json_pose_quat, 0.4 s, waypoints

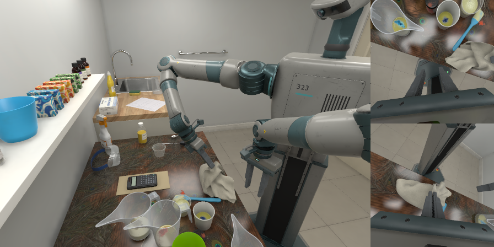R 201 -338 911, -26 51 -82, 54 78 31, 2. L 268 -120 942, 0 0 -100, -31 -95 0, 46. Camera 862 -38 1508, -73 -50 -46, -56 83 0
{"right": {"position": [0.201, -0.338, 0.911], "rotation": [0.200, -0.244, -0.923, -0.221], "gripper": 0.002}, "left": {"position": [0.268, -0.120, 0.942], "rotation": [0.001, -0.988, 0.158, 0.001], "gripper": 0.046}}

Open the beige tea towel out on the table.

{"right": {"position": [0.199, -0.344, 0.915], "rotation": [0.198, -0.248, -0.917, -0.240]}, "left": {"position": [0.236, -0.212, 0.866], "rotation": [0.007, -0.992, 0.079, 0.097]}}
